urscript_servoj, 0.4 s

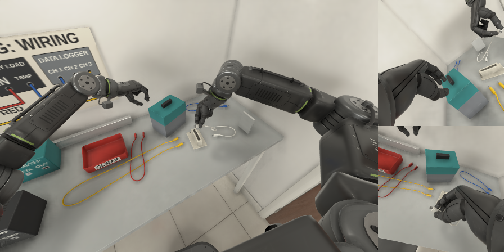R joints 77 59 -71 112 84 -79 63, 478 -182 196, -38 33 -87, 91 -2 -41, 3, tips 13 32 104, 20 47 106, 5 47 105, -8 36 47, -18 35 43. L joints 75 25 -67 71 101 -48 -34, 641 -3 227, 15 -35 -92, -37 85 -38, 16, tips 13 -25 104, 20 -53 105, 5 -53 105, -8 -34 55, -18 -33 50. Torso joints 730. Base. Head -18 46. Camera 131 -26 581, 66 -22 -72, -31 -95 0
servoj([1.3491, 1.0224, -1.2445, 1.9576, 1.4679, -1.3822, 1.0998]) # right
rq_move(247) # right
set_thumb([0.013, 0.032, 0.104]) # right
set_index([0.020, 0.047, 0.106]) # right
set_middle([0.005, 0.047, 0.105]) # right
set_ring([-0.008, 0.036, 0.047]) # right
set_little([-0.018, 0.035, 0.043]) # right
servoj([1.3142, 0.4380, -1.1649, 1.2379, 1.7672, -0.8379, -0.5928]) # left
rq_move(206) # left
set_thumb([0.013, -0.025, 0.104]) # left
set_index([0.020, -0.053, 0.105]) # left
set_middle([0.005, -0.053, 0.105]) # left
set_ring([-0.008, -0.034, 0.055]) # left
set_little([-0.018, -0.033, 0.050]) # left
set_torso([0.730])
set_base([0.000, 0.000, 0.0000])
set_head([-0.3166, 0.8029])

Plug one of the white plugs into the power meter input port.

servoj([1.5605, 0.8570, -1.4823, 2.0357, 1.5833, -1.4066, 1.6515]) # right
rq_move(255) # right
set_thumb([0.017, 0.053, 0.095]) # right
set_index([0.017, 0.036, 0.101]) # right
set_middle([0.005, 0.038, 0.101]) # right
set_ring([-0.008, 0.036, 0.046]) # right
set_little([-0.018, 0.034, 0.043]) # right
servoj([1.3164, 0.4378, -1.1712, 1.2401, 1.7713, -0.8261, -0.5985]) # left
rq_move(205) # left
set_middle([0.005, -0.054, 0.105]) # left
set_ring([-0.008, -0.034, 0.056]) # left
set_little([-0.017, -0.033, 0.050]) # left
set_head([-0.3140, 0.8030])
